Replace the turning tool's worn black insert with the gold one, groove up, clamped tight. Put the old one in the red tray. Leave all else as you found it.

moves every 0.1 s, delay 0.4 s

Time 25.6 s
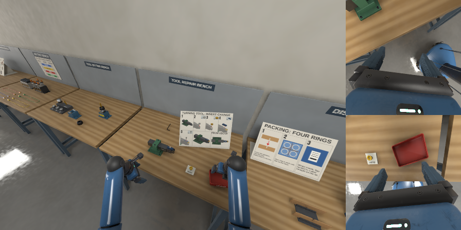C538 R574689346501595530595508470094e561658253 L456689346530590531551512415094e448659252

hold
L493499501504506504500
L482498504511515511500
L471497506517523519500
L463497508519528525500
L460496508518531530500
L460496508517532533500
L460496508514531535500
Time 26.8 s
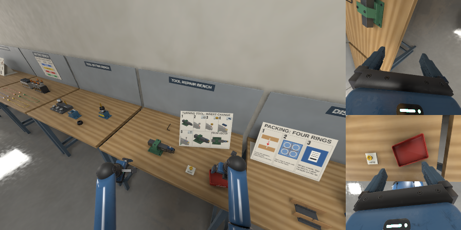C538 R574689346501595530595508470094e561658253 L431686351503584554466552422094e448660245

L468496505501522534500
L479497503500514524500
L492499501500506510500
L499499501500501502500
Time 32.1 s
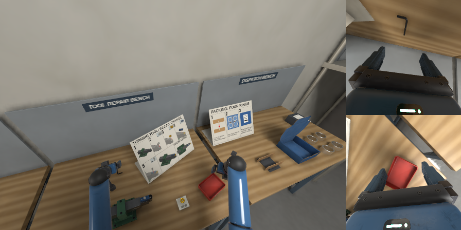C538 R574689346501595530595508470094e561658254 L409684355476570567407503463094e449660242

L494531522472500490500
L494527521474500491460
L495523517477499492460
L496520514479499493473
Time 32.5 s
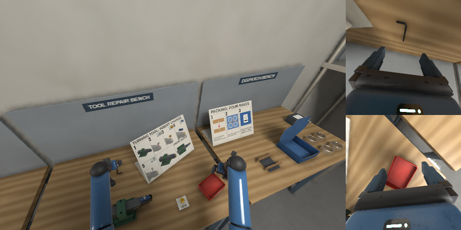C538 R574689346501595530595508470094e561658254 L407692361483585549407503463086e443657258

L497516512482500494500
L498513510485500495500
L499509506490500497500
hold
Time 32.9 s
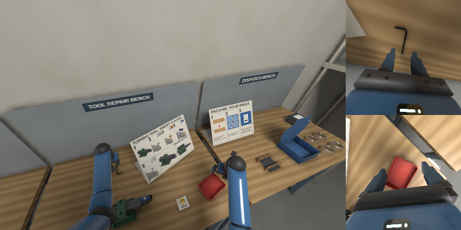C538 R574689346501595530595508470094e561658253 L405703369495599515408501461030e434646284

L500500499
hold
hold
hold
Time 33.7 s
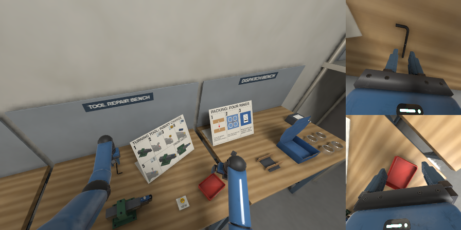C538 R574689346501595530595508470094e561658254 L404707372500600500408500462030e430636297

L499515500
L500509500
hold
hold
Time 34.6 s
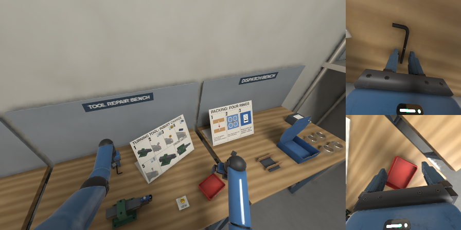C538 R574689346501595530595508470094e561658253 L403715372500600500408500460030e428633300

R500499500500500500460
R500500500500500500460
hold
R500500500500500500460
R500499500500500500470
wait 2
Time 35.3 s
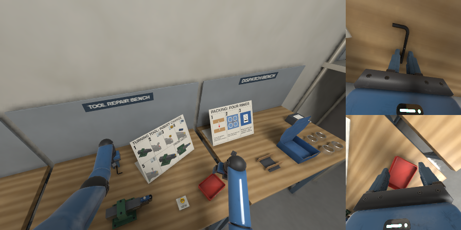C538 R574689346501595530595508470064e561658254 L403715372500600500408500460007e428633300

R497499500501507502500 L500493500
R492498502502520507500 L500481500
R487497504504532512500 L501467499
R483496505505541515500 L502455498500501501500
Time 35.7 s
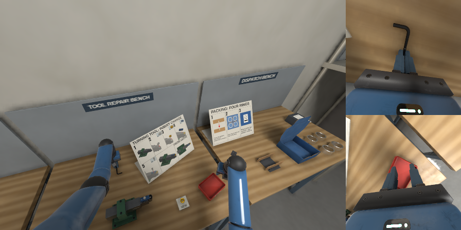C538 R574689346501595530595508470034e561658253 L403715372500600500408500460006e428633300

R481496505505545517500 L504449496500501503500
R481496505505547519500 L506449493499502505500
R481495506504546521500 L510451489500503508500
R481495506504546522500 L516455484501504513500
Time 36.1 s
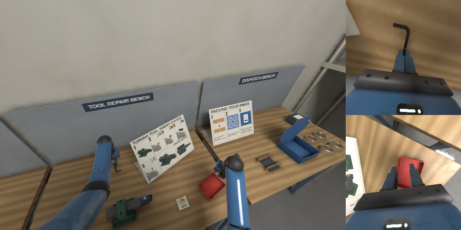C538 R567688348501593535563527428034e560658252 L404699371499600501408499461006e430637296

R481495506504546522500 L523466478502507518500
R481495505504545523500 L530479473504511523500
R481495505504544524500 L533489470507514527500
R482495505504544525500 L534494469509516528500
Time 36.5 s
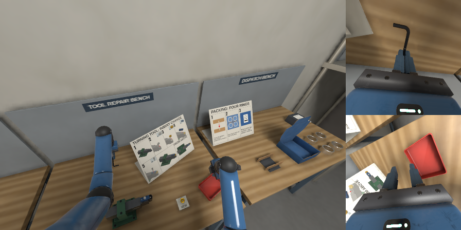C538 R560686350499591541501541409034e559658251 L408680367487599502407488465006e436642291

R481495505503543526500 L535496470509519527500
R480496505502543527500 L535496472510521526500
R480496506502542527500 L535496473512523525500
R480495506502542528500 L536495474512525523500
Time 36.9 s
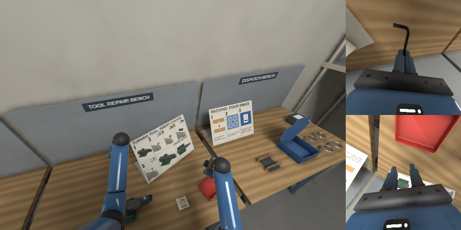C538 R551684353497588547432533435034e557659250 L422674355453586518412456480006e450654270

R480495506501541529500 L537495475512527522500
R481495505501540530500 L537495476512528521500
R481495505500540531500 L538495476512529520500
R480495506500540532500 L538496477512529518500
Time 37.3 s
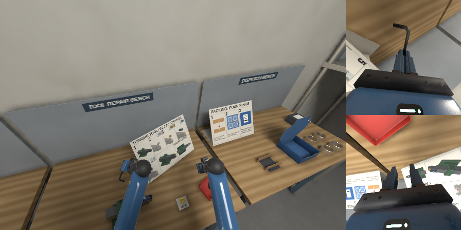C538 R543682355494584553400497493034e556659249 L437672343437560549430428498006e451660241

R480495506499539533500 L539497477511530517500
R480495506498538533500 L539497477511530517500
R481495506498538533500 L540498476511530517500
R481496506497537534500 L540502475510531517500
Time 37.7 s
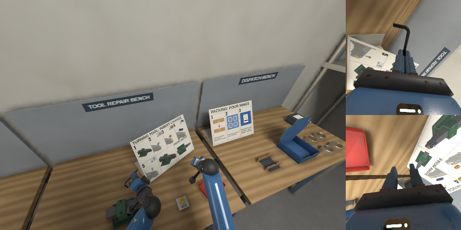C538 R534680358489580558425455549034e555659250 L454669332451531581456410507006e436657220

R481496505496536535500 L538511476509530516500
R481495505496536536500 L535523477508528514500
R480494506495536536500 L527532482506521510500
R480495506494534536500 L515533490502512505500
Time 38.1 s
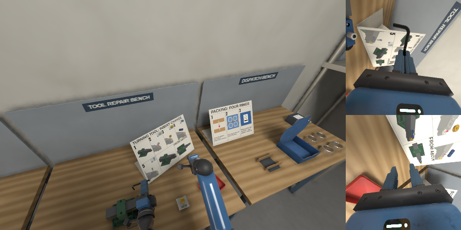C538 R526678360485576563492436576034e554658250 L471669322486508599484402506006e420650212

R483496505495530533500 L506524497500505502500
R486497503495525528500 L502511499
R491497502497516519500
R496498501499507508500
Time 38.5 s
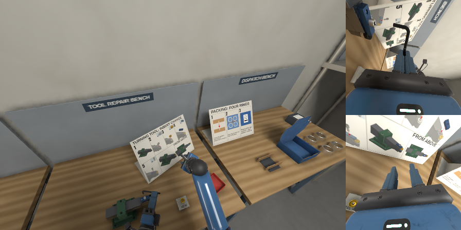C538 R517676363479572566563458565034e553658251 L482680315515500599499400500006e415648211

L500500500
hold
hold
hold
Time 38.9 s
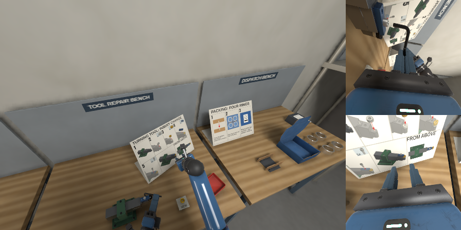C538 R513675364476569569586482547034e552658251 L482683314517500599500400500006e416649211

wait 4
L499501498
L498502496499501500500
L498503495
L499503497
L500504499
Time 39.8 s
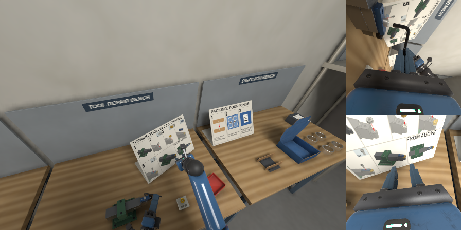C538 R513675364477569569586482547034e552658251 L482683314517500599500400500006e416648211

L501503500
hold
L500500500
L499500501
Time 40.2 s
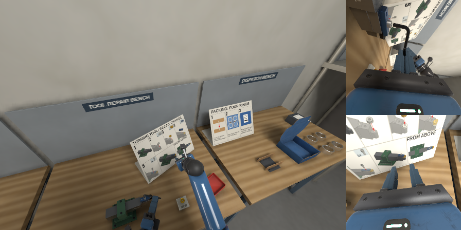C538 R513675364477569569586482547034e552658252 L481685313517501598500400501006e415648211

L499501500
L499501499
L500502499
L500503500
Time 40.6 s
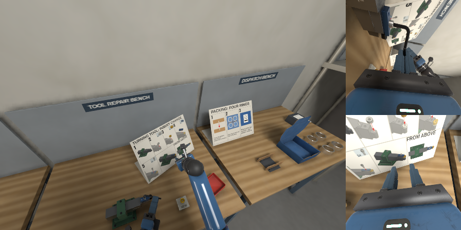C538 R513675364477569569586482547034e552658252 L481685313517501598500400501006e415648211

hold
L500500500
hold
hold
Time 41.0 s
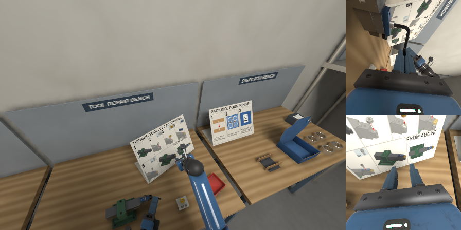C538 R513675364477569569586482547034e552658251 L481686313518501598500400501006e415648211

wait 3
L500499505500493500500
L500499509500486500500
L500500510500484500500
L500500510500484500500
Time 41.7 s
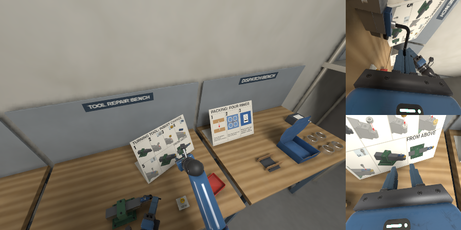C538 R513675364477569569586482547034e552658252 L481686313517501598500400501006e415648212

L499501510500485500500
L498500509500485500500
L498500509500485500500
L497500509500485500500
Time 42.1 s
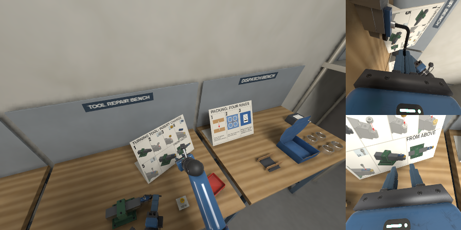C538 R512675364476569569586482547034e552658252 L481686316497501600499400501006e420653223

L497500509500485500500
L496500508500485499500
L496500508500485499500
L496500507500485500500
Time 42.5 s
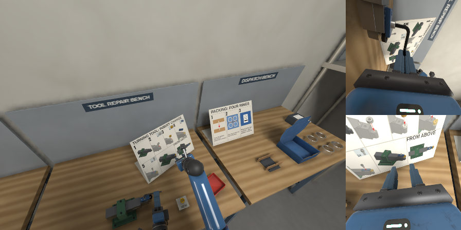C538 R513675364477569569586482547034e552658252 L481686320473501596500400501006e432657229

L497500504500491500500
hold
hold
hold
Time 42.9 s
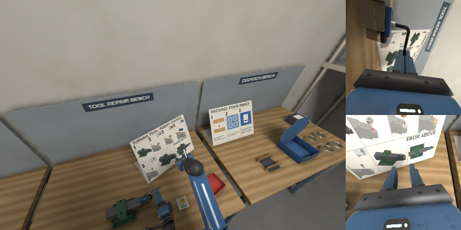C538 R513675364477569569586482547034e552658252 L479686324451501587499400501006e444659235

hold
hold
hold
L500501500500500502500
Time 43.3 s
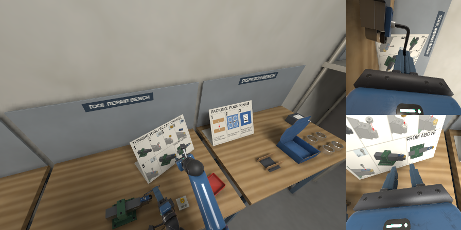C538 R513675364476569569586482547034e552658252 L479686324447501585499400501006e444660236

L501501500500500504500
L501499500500500504500
L500496500499500503500
L500493500500500501500
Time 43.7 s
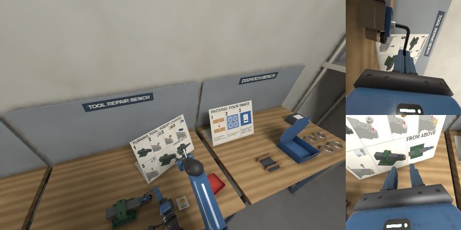C538 R513675364476569569586482547034e552658252 L479686324447500585501400501006e445660236

L499491500500500499500
L493491501495497500500
L486493502488493501500
L477497503480490501500
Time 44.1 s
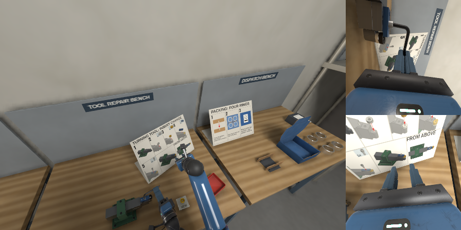C538 R513675364477569569586482547034e552658251 L479685324447499585504400501006e445660236

L470500504474488500500
L467503505471489498500
R498500498499499500500 L466504505470491496500
R490503490495497499500 L465504504471494493500
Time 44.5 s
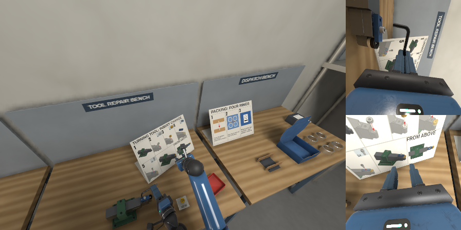C538 R513675364476569569586482547034e552658252 L473682325440513579504402519006e444659234

R480506481491494497500 L465503505473497489500
R471509472488492495500 L463503506475500486500
R465511466486490493500 L461503508477503483500
R463511464485489492500 L460502510483507480500
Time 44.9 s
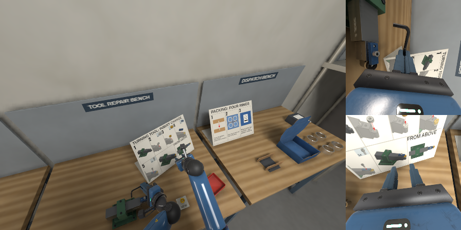C538 R511676362475571566585483550034e551658252 L458684327433548556492420560006e445659233

R464512464484489492500 L459501511490510479500
R464511464484489491500 L459500512497513481500
R465511464485488491500 L458498515504514483500
R465510464485489490500 L458496516511514487500
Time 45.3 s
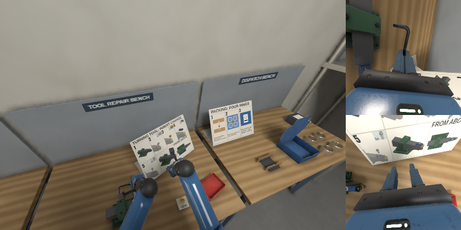C538 R497680348475585547575486564034e547657254 L441685331452580537479449583006e449660234

R465510464486489489500 L458496516516514491500
R466509464487489489500 L461496515519512496500
R468509466487489489500 L467495513519509500500
R473507472489491491500 L481497507511505501500
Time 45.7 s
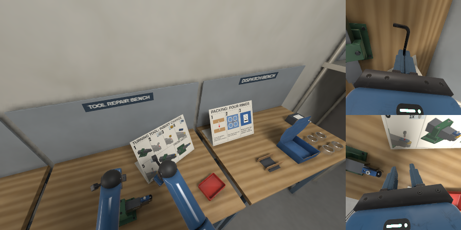C538 R482685332483596523562493578034e539654259 L422685337483586547483450585006e451660235

R481504479492494493500
R490502488496497496500
hold
hold
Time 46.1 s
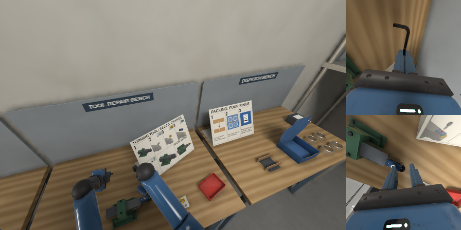C538 R468689318497600503548498588034e527650263 L409683342494573568493432573006e452660236

hold
hold
hold
hold
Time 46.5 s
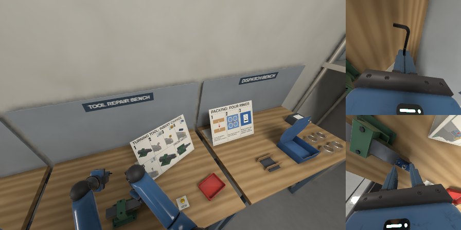C538 R465690315501600500546500589034e524648264 L409683342494573568493432573006e452660235

R500509501500499501488
R501517501
R501513500
hold
